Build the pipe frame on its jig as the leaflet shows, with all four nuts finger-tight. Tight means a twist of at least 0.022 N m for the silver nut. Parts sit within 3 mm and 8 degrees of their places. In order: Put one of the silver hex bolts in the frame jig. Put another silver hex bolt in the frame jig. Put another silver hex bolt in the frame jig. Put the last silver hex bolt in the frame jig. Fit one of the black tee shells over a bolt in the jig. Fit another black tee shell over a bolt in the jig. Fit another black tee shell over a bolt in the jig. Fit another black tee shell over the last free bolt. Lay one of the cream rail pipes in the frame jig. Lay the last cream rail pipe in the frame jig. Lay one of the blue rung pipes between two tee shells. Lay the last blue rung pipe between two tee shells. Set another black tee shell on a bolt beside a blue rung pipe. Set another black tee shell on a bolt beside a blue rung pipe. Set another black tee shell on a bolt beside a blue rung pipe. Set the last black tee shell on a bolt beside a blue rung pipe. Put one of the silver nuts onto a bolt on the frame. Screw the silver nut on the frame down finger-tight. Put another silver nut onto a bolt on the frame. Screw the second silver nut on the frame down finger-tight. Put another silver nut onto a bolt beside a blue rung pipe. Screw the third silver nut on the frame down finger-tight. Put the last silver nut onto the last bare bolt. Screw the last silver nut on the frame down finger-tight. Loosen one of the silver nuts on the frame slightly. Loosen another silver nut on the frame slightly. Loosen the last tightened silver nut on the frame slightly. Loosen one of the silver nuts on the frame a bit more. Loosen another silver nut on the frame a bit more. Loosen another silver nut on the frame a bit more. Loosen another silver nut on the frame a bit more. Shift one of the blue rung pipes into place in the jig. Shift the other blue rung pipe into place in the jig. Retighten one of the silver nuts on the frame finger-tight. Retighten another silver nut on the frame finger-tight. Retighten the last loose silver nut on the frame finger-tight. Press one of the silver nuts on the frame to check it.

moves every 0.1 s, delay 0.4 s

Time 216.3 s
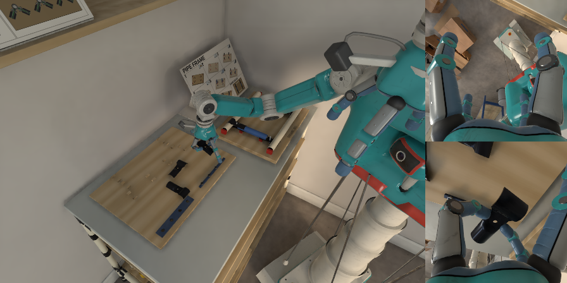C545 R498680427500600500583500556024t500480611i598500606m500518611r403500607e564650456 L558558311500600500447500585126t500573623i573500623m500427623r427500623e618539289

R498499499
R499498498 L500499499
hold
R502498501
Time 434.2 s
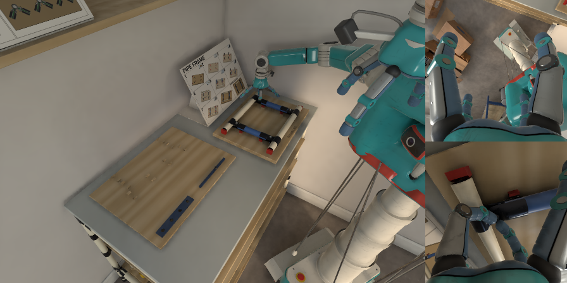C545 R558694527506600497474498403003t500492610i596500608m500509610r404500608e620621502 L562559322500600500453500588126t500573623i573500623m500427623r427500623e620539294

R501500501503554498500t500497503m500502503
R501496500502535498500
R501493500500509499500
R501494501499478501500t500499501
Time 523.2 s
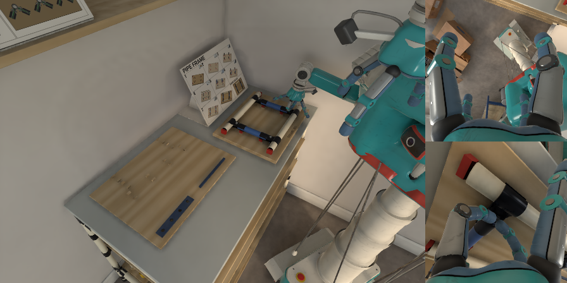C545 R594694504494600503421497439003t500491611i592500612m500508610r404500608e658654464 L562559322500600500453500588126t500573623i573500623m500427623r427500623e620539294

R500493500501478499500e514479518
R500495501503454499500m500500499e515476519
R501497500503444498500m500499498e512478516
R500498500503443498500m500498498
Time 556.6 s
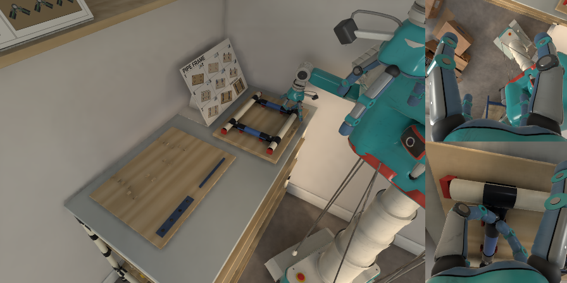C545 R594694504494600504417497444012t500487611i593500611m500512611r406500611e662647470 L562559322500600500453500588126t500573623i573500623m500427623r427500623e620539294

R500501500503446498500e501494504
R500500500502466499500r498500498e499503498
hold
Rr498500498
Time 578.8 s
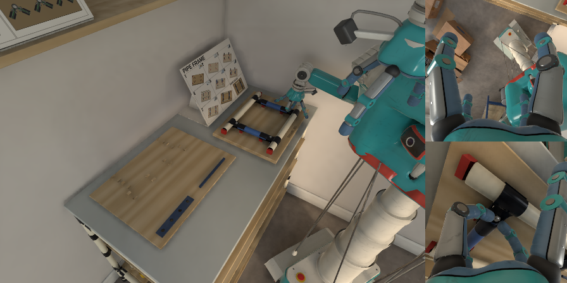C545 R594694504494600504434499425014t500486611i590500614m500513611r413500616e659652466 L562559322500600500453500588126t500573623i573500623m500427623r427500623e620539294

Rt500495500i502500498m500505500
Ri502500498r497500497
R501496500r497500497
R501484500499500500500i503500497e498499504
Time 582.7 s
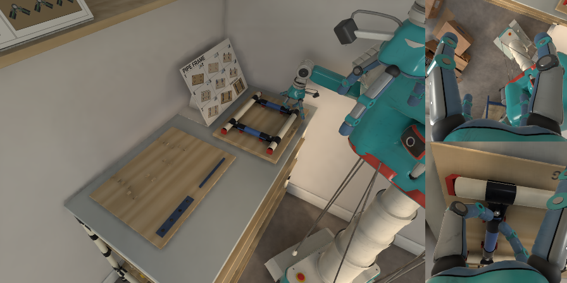C545 R594691504494600504407496464015t500486611i599500606m500514611r401500606e661649469 L562559322500600500453500588126t500573623i573500623m500427623r427500623e620539294

hold
hold
Rt500505500i497500503m500496501r502500502
hold
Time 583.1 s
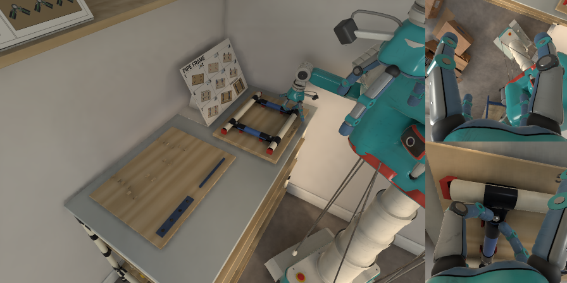C545 R594695504494600504407496463015t500486611i600500605m500514611r401500606e661649468 L562559322500600500453500588126t500573623i573500623m500427623r427500623e620539294

Rt500505500i497500503m500495500
Rt500505500m500495500
Rt500500499m500495500
Rt500501499m500499499
Rt500504497i499500501m500494495r502500501
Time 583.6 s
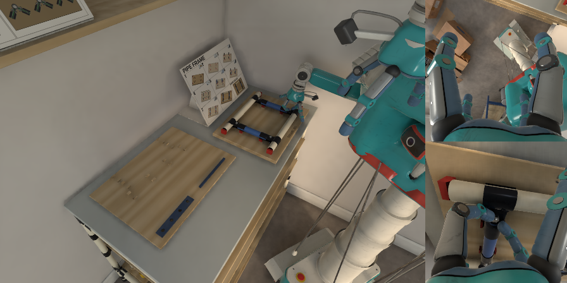C545 R594695504494600504407496463008t500489611i598500607m500511611r403500608e661649468 L562559322500600500453500588126t500573623i573500623m500427623r427500623e620539294

Ri498500502r503500502
R500500500500499500500i497500502r504500503
R500500500500498500500t500505497i497500502m500492495
R500499501500498500500i498500502m500491494
R499499501500498500500t500506496i496500503r502500502
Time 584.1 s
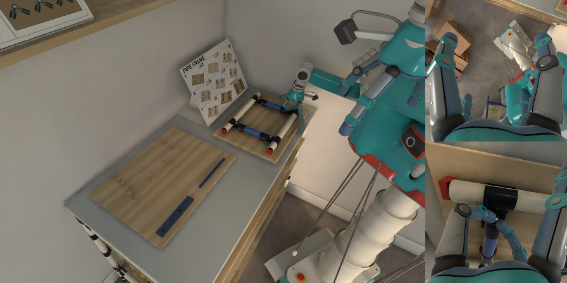C545 R594695504494600504407496463005t500491611i596500609m500509611r405500609e661649468 L562559322500600500453500588126t500573623i573500623m500427623r427500623e620539294

R499500501501488499500i495500504m500490493r503500502
R500500501502471499500t500507496i497500502m500489492r503500503
R500499501502459499500t500508495i497500502m500488491r504500503e509483513
R499499500502455498500
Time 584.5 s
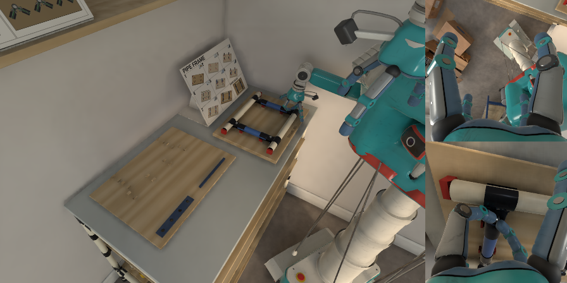C545 R594695504494600504408496461005t500491611i593500611m500509611r408500611e661649468 L562559322500600500453500588126t500573623i573500623m500427623r427500623e620539294

R499499500503455498500t500509494i497500502m500486490r502500501
R499499500503455499500t500509493m500486489r502500501e504489507
R499499500502455499500t500510493i497500502m500485488r502500501e501497502
R499499500502455498500e500500500
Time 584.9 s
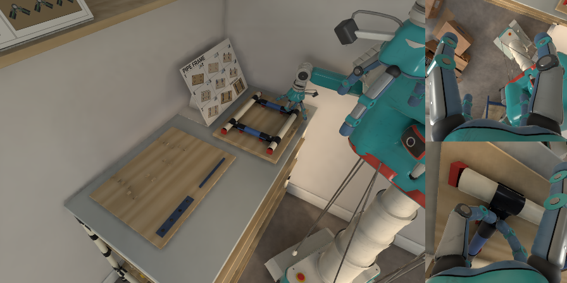C545 R594695504494600504435499424005t500491611i589500614m500509611r411500614e664642474 L562559322500600500453500588126t500573623i573500623m500427623r427500623e620539294

R499499500502455498500t500511491i498500501m500484486r502500502e499503498
R499500500502456499500e501496503
R499500500502466499500i498500501m500482485r503500502
R498500500501483500500t500512490i498500501m500482484r501500500
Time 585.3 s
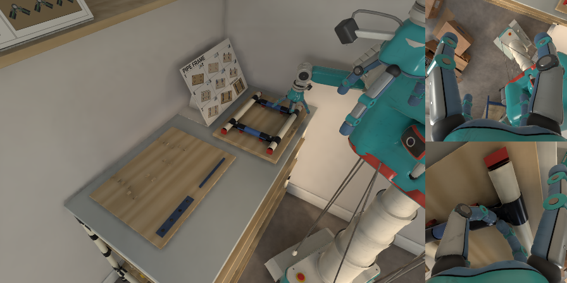C545 R594695504494600504498504400005t500491612i586500616m500509611r414500616e665639476 L562559322500600500453500588126t500573623i573500623m500427623r427500623e620539294

Rt500513489m500481484
Rt500514488i498500502m500481483r501500501
Ri498500502m500480482r503500502
Rt500512489i499500501m500482484r502500501
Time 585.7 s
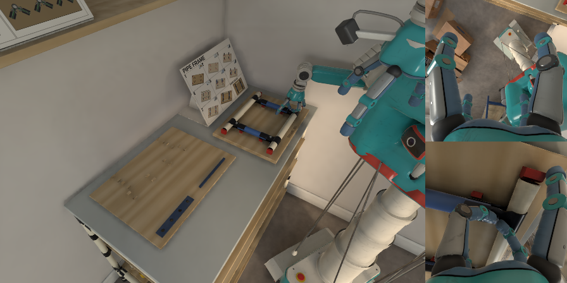C545 R595695504495600503551506414004t500491612i584500617m500509611r416500618e666636478 L562559322500600500453500588126t500573623i573500623m500427623r427500623e620539294

R498500499t500505494i502500498m500490492r495500496
R498499499t500497498i510500493m500501498r489500493
Rt500494500i509500493m500505500r487500491
R498498500t500494500i510500492m500507501
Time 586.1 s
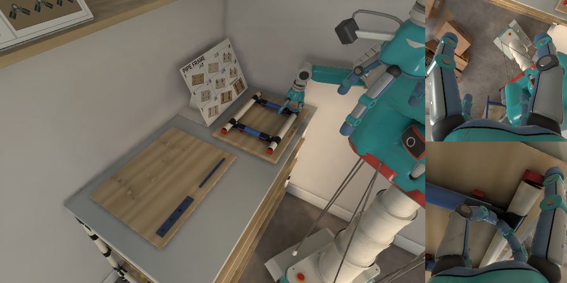C545 R595694504495600503552506415004t500491612i583500618m500509611r418500619e666636478 L562559322500600500453500588126t500573623i573500623m500427623r427500623e620539294

Rt500493501m500508502r495500496
Rt500495501
Rm500502500
hold
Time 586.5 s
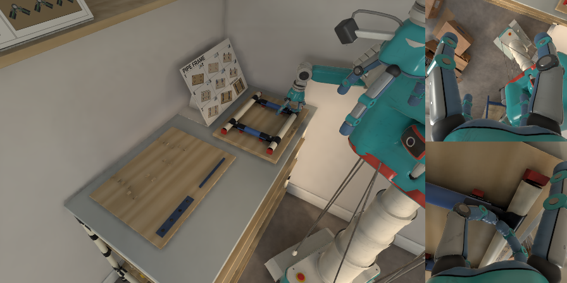C545 R594694504494600503552506415010t500488610i592500612m500511610r406500611e666636478 L562559322500600500453500588126t500573623i573500623m500427623r427500623e620539294

Rt500502499i500500501m500496498
R500492501500501498500t500506497i498500502m500490494r502500502e497505499
R499480501498501496500t500510495i495500504m500486491r505500504e492507501
R493474505497510496500t500508495i495500504r507500505e484505509
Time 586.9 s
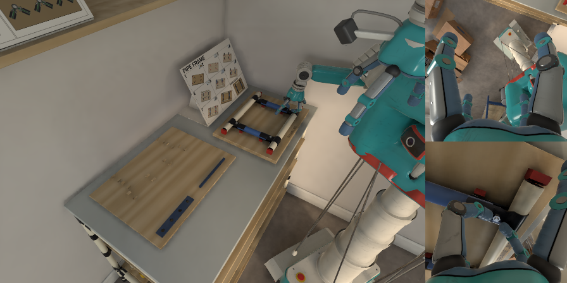C545 R594694504494600503552506415018t500484610i596500609m500515611r404500609e666636478 L562559322500600500453500588126t500573623i573500623m500427623r427500623e620539294

R482476512497527496500t500496503i502500498m500507505r498500498e475501519
R474482518498541497500
R469489521499549497500e461508518
R468495521499552498500e462499521
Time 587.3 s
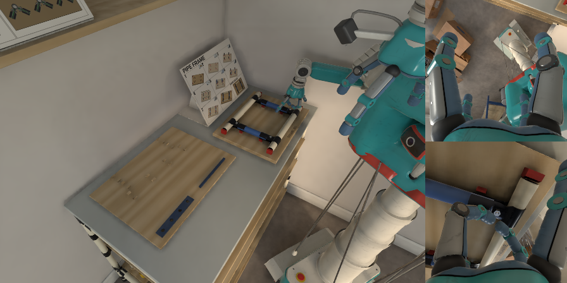C545 R593688505498600501547502412000t500492606i592500612m500504604r409500613e662638480 L562559322500600500453500588126t500573623i573500623m500427623r427500623e620539294

R467496522500553498500e464490523
R467498522501553497500e464488521
R467500522501553497500e463490517
R468503521502552497500e462494511
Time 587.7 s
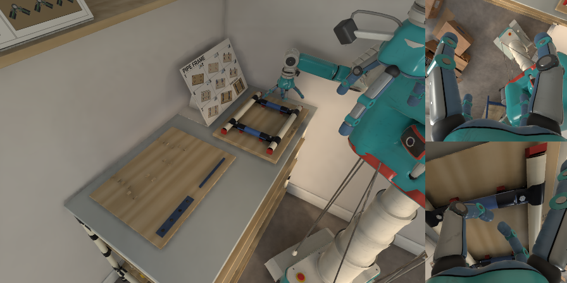C545 R580683513502600498478499402014t500486611i596500609m500514611r404500609e646639488 L562559322500600500453500588126t500573623i573500623m500427623r427500623e620539294

R469507521502550497500e460501504
R476512517502540498500
R487519509501522499500
R496518503501509500500
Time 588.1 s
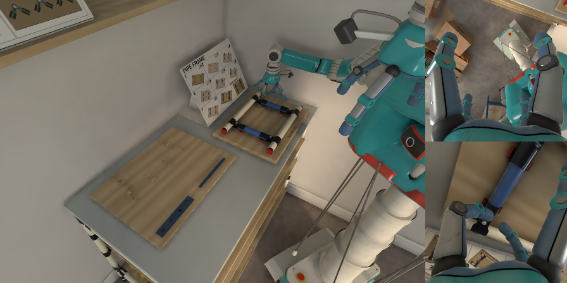C545 R565684522505600497415503448015t500486611i596500609m500514611r404500609e629635495 L562559322500600500453500588126t500573623i573500623m500427623r427500623e620539294

hold
R500500500
hold
hold
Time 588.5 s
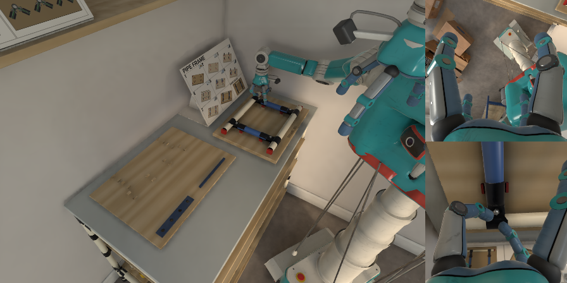C545 R558691527506600496401506486015t500486611i596500609m500514611r404500609e618638494 L562559322500600500453500588126t500573623i573500623m500427623r427500623e620539294

R501505500
R501510500
R501507500
R500502500
Rt500500501
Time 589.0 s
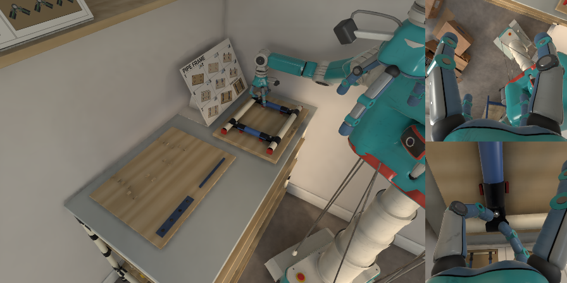C545 R558692527506600497401505486015t500486611i596500609m500514611r404500609e618638494 L562559322500600500453500588126t500573623i573500623m500427623r427500623e620539294

hold
Rt500503501m500496500
Rt500504501m500495500
Rt500504501
